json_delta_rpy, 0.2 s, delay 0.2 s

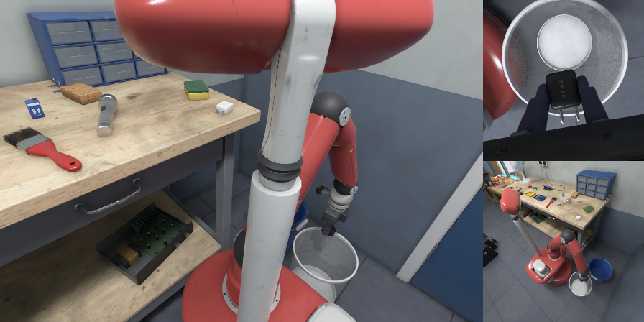R 28 -405 413, 0 0 -100, 6 -100 0, 35. Camera -176 332 1168, 56 -60 -57, -71 -71 6

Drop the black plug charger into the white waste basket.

{"arm": {"position": {"x": -3.1, "y": 1.0, "z": -48.2}, "grip": 0.20}}
